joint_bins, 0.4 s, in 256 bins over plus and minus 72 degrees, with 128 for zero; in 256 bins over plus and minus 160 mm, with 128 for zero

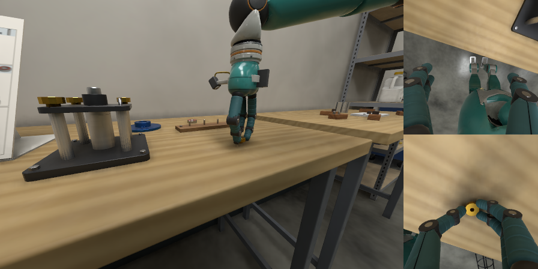R joints 108 107 -84 139 -80 78 -51, 340 -318 21, 0 0 -100, 26 -96 0, 16, tips 0 -16 145, 12 17 147, -12 17 146. L joints 121 72 -54 129 -57 102 1, 330 149 179, 0 0 -100, 0 -100 0, 126, tips 0 75 145, 12 -74 147, -12 -74 147. Torso joints 404. Base. Camera 170 -60 100, 74 -62 -26, -65 -76 0

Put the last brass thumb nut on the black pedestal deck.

149 117 130 122 144 143 93 4 128 128 128 128 128 128 128 128 128 128 128 128 128 128 128 128 255 128 128 128 128 128 128 128 128 128 128 128 128 128
